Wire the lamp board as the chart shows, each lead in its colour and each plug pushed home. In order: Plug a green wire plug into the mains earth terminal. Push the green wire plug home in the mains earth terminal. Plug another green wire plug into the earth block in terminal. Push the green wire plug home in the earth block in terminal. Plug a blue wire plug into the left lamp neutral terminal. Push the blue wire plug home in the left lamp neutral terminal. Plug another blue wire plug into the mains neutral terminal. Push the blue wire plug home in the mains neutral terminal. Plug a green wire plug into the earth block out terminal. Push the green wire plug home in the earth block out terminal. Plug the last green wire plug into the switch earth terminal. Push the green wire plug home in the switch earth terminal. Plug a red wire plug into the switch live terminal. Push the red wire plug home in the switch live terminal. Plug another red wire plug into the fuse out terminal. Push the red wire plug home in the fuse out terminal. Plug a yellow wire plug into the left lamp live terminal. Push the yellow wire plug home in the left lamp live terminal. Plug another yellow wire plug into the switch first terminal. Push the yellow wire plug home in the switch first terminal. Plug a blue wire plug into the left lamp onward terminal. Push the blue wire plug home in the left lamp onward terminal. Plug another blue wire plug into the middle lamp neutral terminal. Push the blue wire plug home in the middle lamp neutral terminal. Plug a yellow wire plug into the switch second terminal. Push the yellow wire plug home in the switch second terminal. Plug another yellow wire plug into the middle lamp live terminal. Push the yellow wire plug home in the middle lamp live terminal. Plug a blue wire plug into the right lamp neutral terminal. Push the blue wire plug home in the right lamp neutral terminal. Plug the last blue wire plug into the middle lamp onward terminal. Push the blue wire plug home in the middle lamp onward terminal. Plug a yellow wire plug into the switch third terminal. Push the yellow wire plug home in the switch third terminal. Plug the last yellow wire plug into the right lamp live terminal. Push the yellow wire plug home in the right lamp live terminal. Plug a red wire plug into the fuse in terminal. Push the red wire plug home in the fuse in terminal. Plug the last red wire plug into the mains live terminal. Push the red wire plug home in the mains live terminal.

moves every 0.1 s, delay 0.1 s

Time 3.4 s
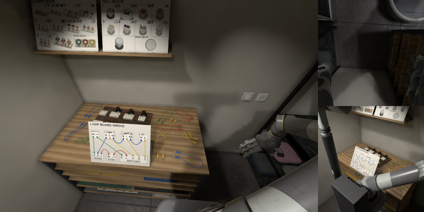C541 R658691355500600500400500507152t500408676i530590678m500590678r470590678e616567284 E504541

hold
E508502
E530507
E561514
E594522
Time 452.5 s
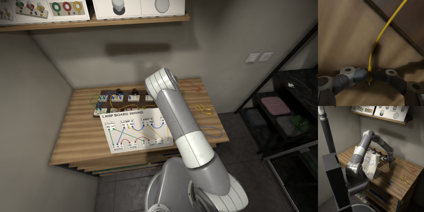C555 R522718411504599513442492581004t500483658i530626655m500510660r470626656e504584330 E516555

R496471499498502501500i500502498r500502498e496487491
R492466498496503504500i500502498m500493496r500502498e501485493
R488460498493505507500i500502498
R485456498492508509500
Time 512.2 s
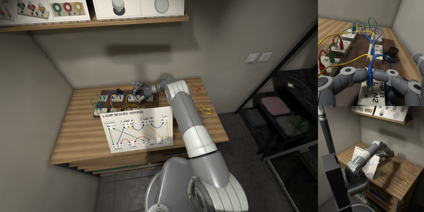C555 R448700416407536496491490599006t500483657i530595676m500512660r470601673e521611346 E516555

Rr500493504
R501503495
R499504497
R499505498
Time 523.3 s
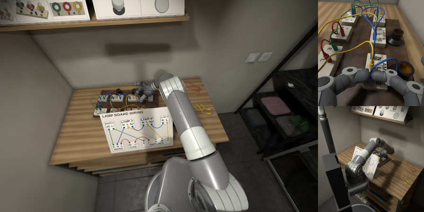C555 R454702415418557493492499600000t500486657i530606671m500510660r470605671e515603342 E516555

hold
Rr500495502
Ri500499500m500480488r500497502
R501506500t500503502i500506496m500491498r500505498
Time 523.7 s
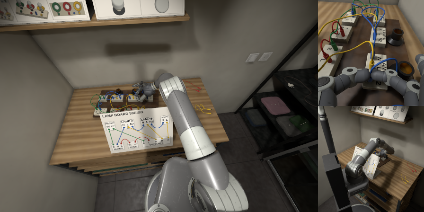C555 R454702415418557493492499600000t500486657i530598675m500510660r470597675e515603342 E516555

R502502500t500480515i500515491m500517513r500517490
R509496501t500467518i500516490m500534515r500522486
R516490502500500499500t500463517i500516489m500539513r500520486
R522479503500500497500t500471508i500514489m500530507r500514490
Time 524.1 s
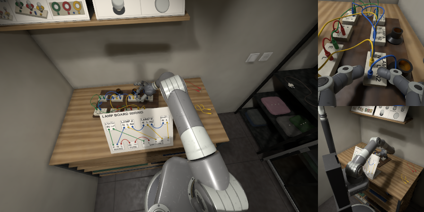C555 R457701415419558493492500600039t500468671i530612667m500531674r470614665e516601341 E516555

R526471502500500494500t500484502i500511491m500514503r500508494
R527462503500500488500t500494500e495465488
R527456502499499482500e486463482
R521455501497498474500t500500499e477471480
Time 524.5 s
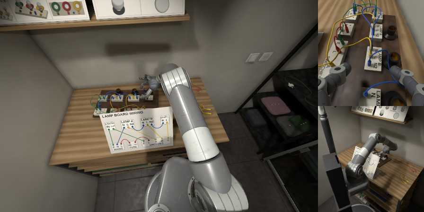C555 R468687416427568494492501600081t500446676i530624657m500551678r470624658e517589338 E516555

R517458501495498468500e472483481
R521460499495498470500r500502498e478489485
R532464495497497475500e488488488
R546474490499497484500e498482489
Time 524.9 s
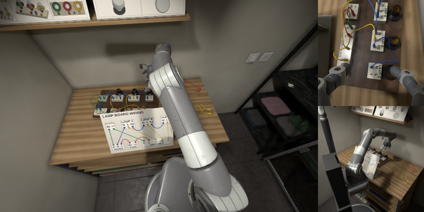C555 R480670416461591488492510599082t500446676i530624657m500551678r470623659e508579330 E516555

R554484486500497491500
R558492484501497494500
R558497484501497494500r500503497
R558500484501497494500e509484493
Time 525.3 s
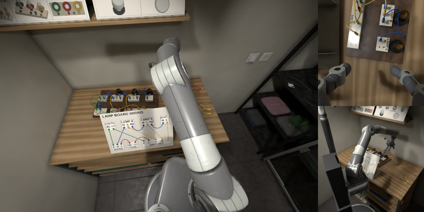C555 R503664410474596489490509599082t500446676i530624657m500551678r470623659e510569324 E516555

R557503485502497494500
R557507486502496493500
R558508486502496493500
R558508486502497493500e510493498
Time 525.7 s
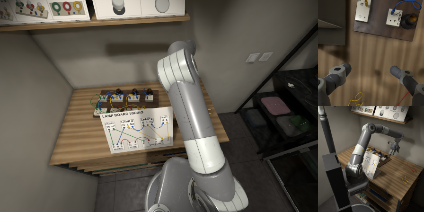C555 R529666404483598491485507599082t500446676i530624657m500551678r470622659e515562322 E516555

R557506485502497493500e509493498
R557506484502497493500e510493498
R558506484503498493500e512493498
R558508483503498493500e512494499
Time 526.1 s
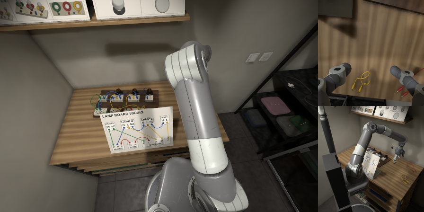C555 R558669396494600495481504598082t500446676i530624657m500551678r470622659e521557320 E516555

R556510482503497494500e513496501
R555516484503497494500
R554522487502498494500
R548530488502498494500
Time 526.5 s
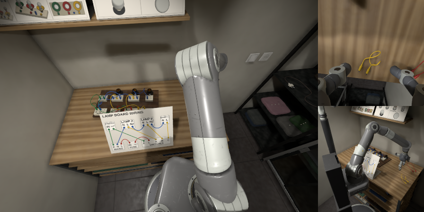C555 R582676390502600499478502597082t500446676i530624657m500551678r470622659e529557323 E516555

R542537487503498495500
R533543488503499495500e513517516
R527544491502499496500e511520517
R516541495502499497500e510520515
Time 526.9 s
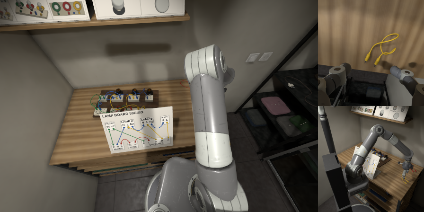C555 R597692385508600502476500597082t500446676i530624657m500551678r470622659e534562328 E516555

R508533497
R502519498
R499506500
hold
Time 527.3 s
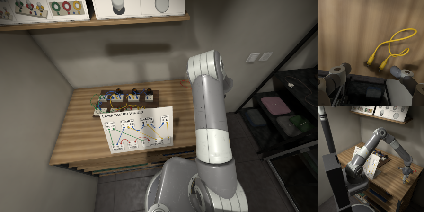C555 R601703384510599503475499597082t500446676i530624657m500551678r470622659e538569333 E516555

hold
R499512501t500504500m500496500r500502498
R499524502t500511492m500488489
R500528502t500512489m500488488
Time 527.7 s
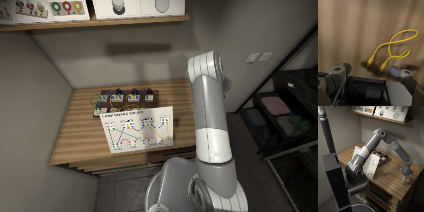C555 R600708384510599503475499597073t500450675i530624657m500546676r470622660e539572335 E516555

R499526502t500512486m500487484r500503497
R500523500t500512487m500489490
R500518499m500489494
R500510500t500506495m500490498
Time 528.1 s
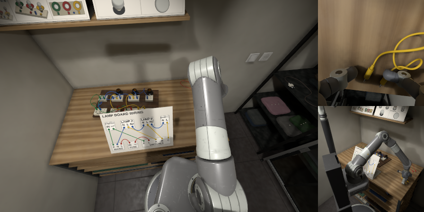C555 R601718385510599503475500597044t500464661i530624657m500532661r470621660e541577338 E516555

Rt500503499m500495500
Rt500503501m500495500
Rt500505502
Rt500503501m500499500
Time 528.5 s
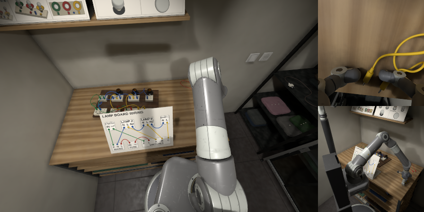C555 R600719385510599503475499597031t500469657i530624657m500524660r470621660e542578338 E516555

Rt500504500i500498502m500498499r500502498
Rt500506498i500494505m500493497r500499501
Rt500508497i500493506m500489495r500495504
Ri500492506r500493505
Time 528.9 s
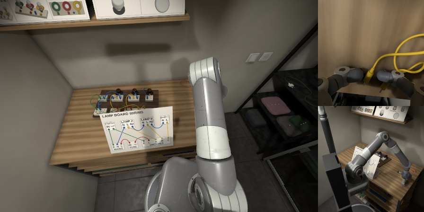C555 R600719385510599503475499597022t500475657i530622659m500519658r470619662e542578338 E516555

Rt500500502i500500501m500505503r500497503
Ri500504497r500509492
Ri500506495m500508504
Ri500505496
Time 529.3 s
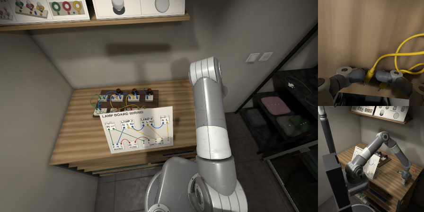C555 R600719385510599504475499597020t500477658i530623659m500520659r470619662e542578338 E516555

Ri500501499
hold
Rt500499500
Rt500505500m500495500
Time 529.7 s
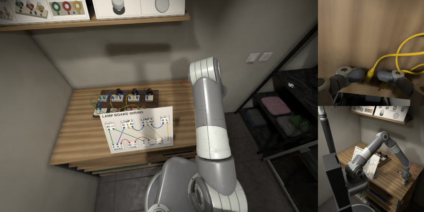C555 R600719385510599503475499597022t500476658i530625657m500522660r470625657e542578338 E516555

hold
hold
Rt500504500m500495500
Rm500495500
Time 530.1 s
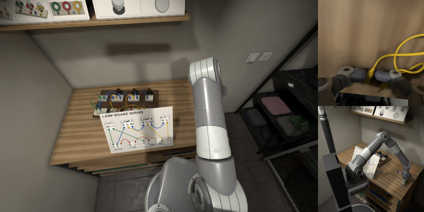C555 R600719385510599503475499597013t500481658i530625657m500517660r470625657e542578338 E516555

Rt500503500m500495500
Rt500501500m500499500
Rt500502498i500498502m500495497r500498502
Rt500503498i500497503m500494497r500495504
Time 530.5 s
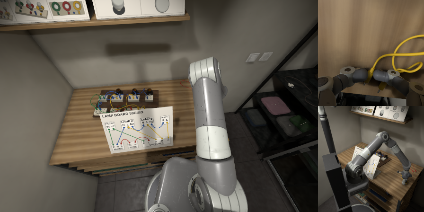C555 R600719385510599503475499597009t500482658i530625657m500514660r470625657e542578338 E516555

Ri500496503r500494505
Ri500496503r500494505
Rt500503499i500497503m500495498r500495504
Rt500504498i500493506m500494497r500495504
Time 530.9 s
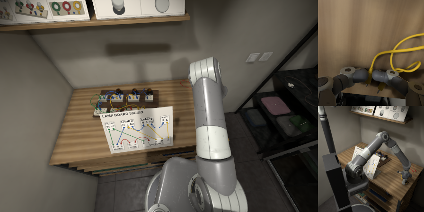C555 R600719385510599504475499597005t500483657i530621660m500512659r470618663e542578338 E516555

Rt500503499i500492506m500496499r500496503
Ri500496503
Rm500496499r500499500
Rt500503499i500496503m500495498
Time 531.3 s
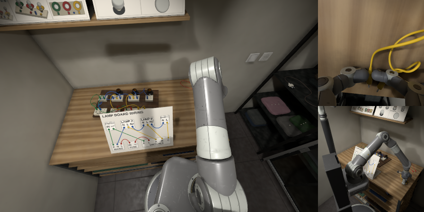C555 R600719385510599504475498597004t500484657i530619662m500511659r470614665e542578338 E516555

Rt500504498i500495504m500494497r500499500
hold
Rt500505498i500494504m500492496r500498502
hold
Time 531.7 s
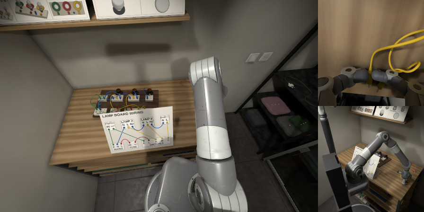C555 R600719385510599504475498597004t500484657i530618662m500511659r470613665e542578338 E516555

Rt500506497i500494504m500491495r500498502
Ri500492506m500490495r500496503
Rt500507497i500504496r500505497
Ri500511491r500511491
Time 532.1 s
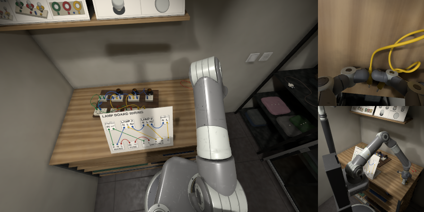C555 R600719385509599504475498597003t500484657i530617663m500511660r470611668e543578338 E516555

Rm500489494r500511491
Rt500506497i500510491r500510492
Ri500502498
Ri500501499r500504497
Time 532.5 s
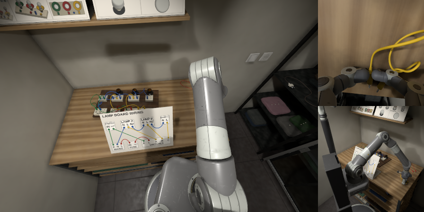C555 R600719385510599504475499597003t500485657i530629653m500511660r470624657e542578338 E516555

hold
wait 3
R501490499r500502498e495495498
R500478499e492488494
R496470501500501501500
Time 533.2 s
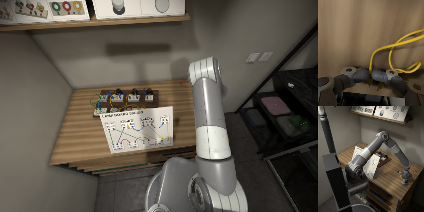C555 R600718384510599503475499597003t500485658i530629653m500511660r470626655e541577338 E516555

R494467501r500502498
R492460503499502502500
R489452504498503503500
R488448505498504503500e487478484
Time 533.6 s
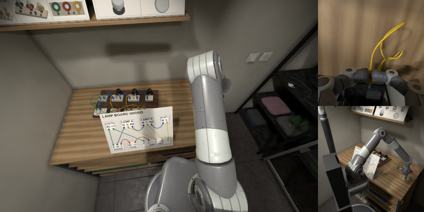C555 R598702385508600503477499597003t500485658i530629653m500511660r470628654e538568332 E516555

R488447506498504503500e489480484
R488447506498504504500e493480483
R488448504498503504500e495480482
R487448503498503503500e496481482
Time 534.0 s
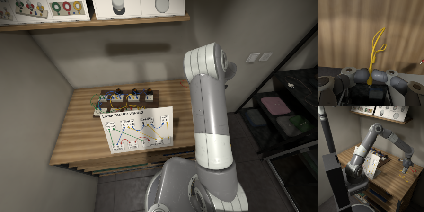C555 R593679387504600501483500598003t500485658i530629653m500511660r470629653e533558324 E516555

R485448503498503503500e496482482
R484448504498503503500e498483483
R484448504499504504500e500485484
R484448505499505505500
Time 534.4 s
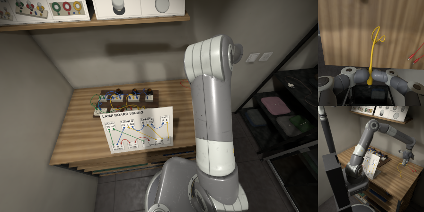C555 R586656389500600500487500599003t500485658i530629653m500511660r470629653e531549316 E516555

R483448505499505505500
R483451505499505505500
R483455504499504505500
R483461503499504505500e501496494
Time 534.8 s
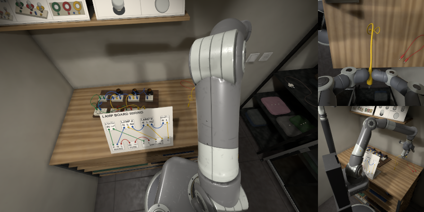C555 R578634390493600500494500600003t500485658i530629653m500511660r470629653e532543309 E516555

R482468502499503504500e499497496
R478478502499502503500
R477487501499502503500
R475500501499501503500
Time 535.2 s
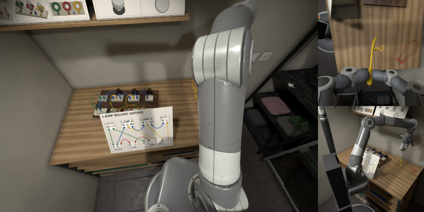C555 R570619391487599500499500600003t500485658i530629653m500511660r470629653e532540305 E516555

R473510501500501504500
R469518500500501506500
R467522498500501507500
R468525498500502508500e491502500
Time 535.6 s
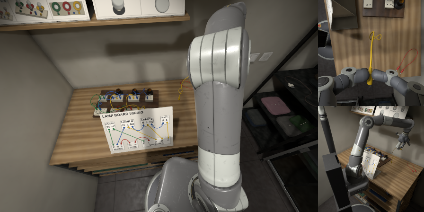C555 R558623391481598499501501600003t500485658i530629653m500511660r470629653e529540303 E516555

R467527499500502509500e491503502
R465531500501502511500e494505504
R462534501501502512500e495506506
R461535500501503513500e495507507
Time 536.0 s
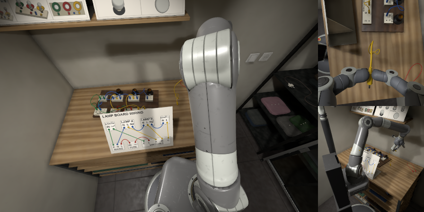C555 R542635391468595500503501600003t500485658i530629653m500511660r470629653e526541304 E516555

R461535499501503513500e495507508
R461535499502503513500e495508510
R460534499502503514500e495510512
R460535498502503514500e495513513
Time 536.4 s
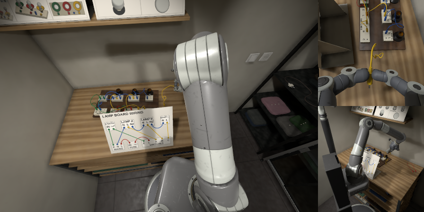C555 R522653391448586503508501600003t500485658i530629653m500511660r470629653e523547310 E516555

R460536498502503513500
R459535497502503513500
R459535497502503513500
R459535498502503512500
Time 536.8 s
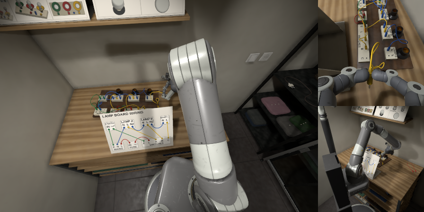C555 R505666390434575506511502599003t500485658i530629653m500511660r470629653e521552315 E516555

R460534499502503511500e490524518
R460534499502503510500e488526517
R461535498502502509500e488527516
R471536498502502506500
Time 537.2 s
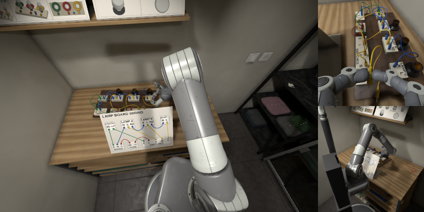C555 R487681389423563510514502599003t500485658i530629653m500511660r470629653e517562323 E516555

R481536499502502504500
R491531500501501502500
R498525501
R500513501
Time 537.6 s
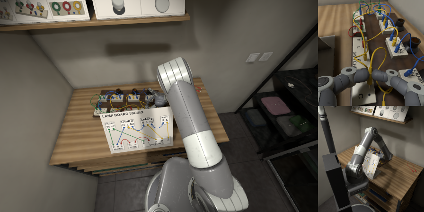C555 R477696389419558512516501599003t500485658i530629653m500511660r470629653e514574329 E516555

hold
hold
hold
hold
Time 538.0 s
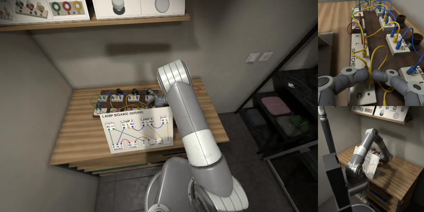C555 R477700389419558512516501599003t500485658i530629653m500511660r470629653e514576331 E516555

R505504499501500502500
R509508498501500503500
R507509498
R502507499
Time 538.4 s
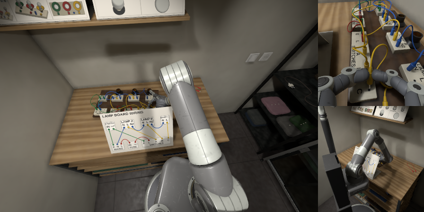C555 R479702388418556513516501599003t500485658i530629653m500511660r470629653e516578333 E516555

hold
R500501500
hold
hold
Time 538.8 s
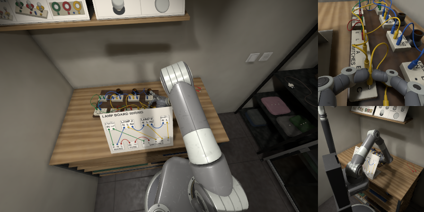C555 R480703388418555513516501599003t500485658i530629653m500511660r470629653e516580334 E516555

hold
hold
R502501500
R505502499
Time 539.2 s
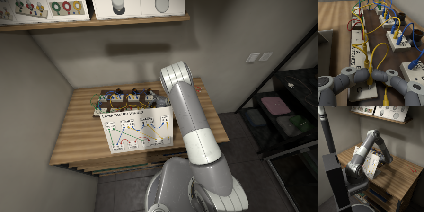C555 R480703388418555513516501599003t500485658i530629653m500511660r470629653e516580334 E516555

R506502499500500498500e496500499
R507501499499500496500
R507502498499500494500
R508502498499500494500
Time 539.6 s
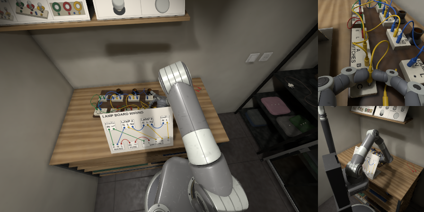C555 R482703388420558513516501599004t500484658i530629653m500511660r470629653e515579333 E516555

R508501499499500494500
R508501499499500494500
R506502499499500494500
R504503498499500495500
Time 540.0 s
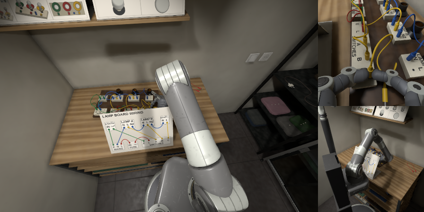C555 R485704388426566512516500599004t500484658i530629653m500512660r470629653e512576330 E516555

R503503498499500497500
R504503499
R503503499
R502503499
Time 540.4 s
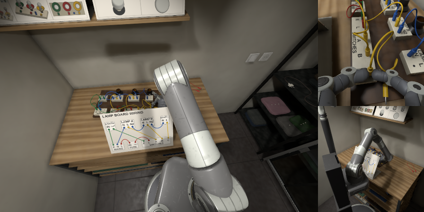C555 R486705387428568511516501599004t500484658i530629653m500512660r470629653e511576330 E516555

hold
R501502500
hold
hold
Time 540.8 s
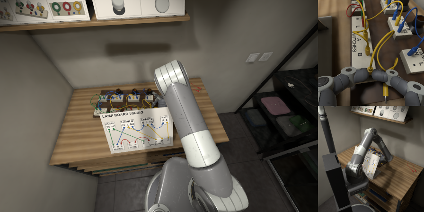C555 R486705387428568511516501599004t500484658i530629653m500512660r470629653e512576330 E516555

hold
Rt500505497m500491495
Rt500502499m500497498
R500501500t500499500m500501500
Rt500498500m500502500
R500500500t500496500m500504500
